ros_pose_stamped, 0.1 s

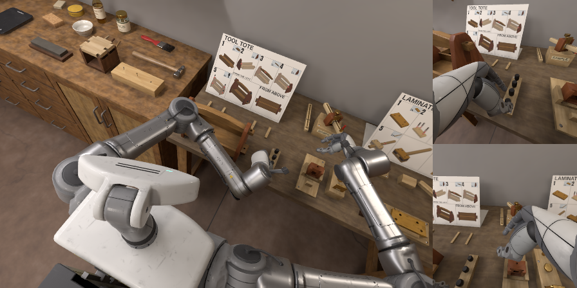R 661 -372 1059, 11 55 -83, 98 -19 1, 19, tips 15 26 134, 17 75 135, 7 47 80, -11 43 71. L 548 -228 941, 33 -44 -83, -80 -60 0, 18, tips 15 -27 134, 16 -75 135, 7 -47 81, -11 -43 71. Base. Camera -10 -150 1815, 52 16 -84, 43 -90 10
right_pose: {position: {x: 0.6605, y: -0.3722, z: 1.0585}, orientation: {x: -0.737, y: -0.609, z: -0.229, w: 0.185}}
right_gripper: {position: 0.0187}
right_thumb: {thumb_x: 0.0146, thumb_y: 0.0262, thumb_z: 0.1337}
right_index: {index_x: 0.0166, index_y: 0.0753, index_z: 0.1354}
right_middle: {middle_x: 0.0067, middle_y: 0.0469, middle_z: 0.0799}
right_ring: {ring_x: -0.0111, ring_y: 0.0434, ring_z: 0.0713}
left_pose: {position: {x: 0.5485, y: -0.2284, z: 0.9405}, orientation: {x: 0.856, y: -0.428, z: 0.259, w: 0.130}}
left_gripper: {position: 0.0179}
left_thumb: {thumb_x: 0.0147, thumb_y: -0.0269, thumb_z: 0.1341}
left_index: {index_x: 0.0164, index_y: -0.0749, index_z: 0.1354}
left_middle: {middle_x: 0.0068, middle_y: -0.0470, middle_z: 0.0805}
left_ring: {ring_x: -0.0108, ring_y: -0.0432, ring_z: 0.0713}
base: {forward: 0.0000, left: 0.0000, turn_left: 0.000}

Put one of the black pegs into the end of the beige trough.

right_pose: {position: {x: 0.6607, y: -0.3721, z: 1.0584}, orientation: {x: -0.737, y: -0.609, z: -0.229, w: 0.186}}
right_gripper: {position: 0.0186}
right_thumb: {thumb_x: 0.0140, thumb_y: 0.0263, thumb_z: 0.1334}
right_index: {index_x: 0.0164, index_y: 0.0748, index_z: 0.1356}
right_middle: {middle_x: 0.0065, middle_y: 0.0463, middle_z: 0.0801}
right_ring: {ring_x: -0.0111, ring_y: 0.0433, ring_z: 0.0714}
left_pose: {position: {x: 0.5475, y: -0.2284, z: 0.9238}, orientation: {x: 0.855, y: -0.428, z: 0.264, w: 0.129}}
left_gripper: {position: 0.0181}
left_thumb: {thumb_x: 0.0150, thumb_y: -0.0269, thumb_z: 0.1341}
left_index: {index_x: 0.0160, index_y: -0.0749, index_z: 0.1353}
left_middle: {middle_x: 0.0068, middle_y: -0.0471, middle_z: 0.0807}
left_ring: {ring_x: -0.0108, ring_y: -0.0432, ring_z: 0.0714}
base: {forward: 0.0001, left: 0.0000, turn_left: 0.000}
